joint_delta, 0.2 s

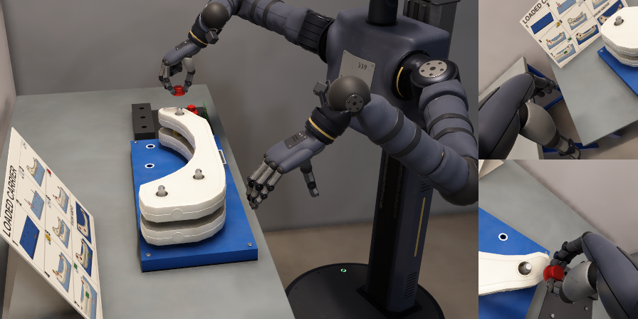R joints 114 77 -101 130 -114 87 -105, 458 -334 199, 0 -1 -100, 92 -39 0, 19, tips 15 30 124, 23 63 125, 6 64 125, -10 43 56, -22 41 51. L joints 66 55 -30 93 72 -92 4, 579 355 257, 0 0 -100, -94 35 0, 96, tips 15 12 123, 21 -106 124, 4 -106 125, -13 -107 122, -28 -104 102. Torso joints 627. Base. Camera 1198 1229 903, -45 -76 -47, -86 51 1

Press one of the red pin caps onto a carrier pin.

R520470471489516454468485t501513496i499494498m500494498r500500500l501499500 L502499500499500499500500 T499 B500500500
